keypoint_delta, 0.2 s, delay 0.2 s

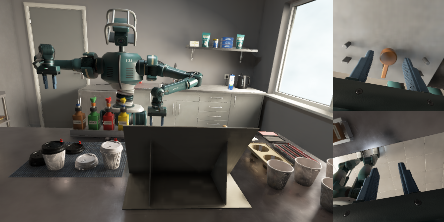R -675 205 1138, 0 100 0, -100 0 -7, 36. L -42 413 1104, 0 100 0, -100 0 -6, 54. Base. Camera 467, 1 27 96, 100 -5 0

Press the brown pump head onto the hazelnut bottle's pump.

R500500500 L500520500500499500500499500 B500500500
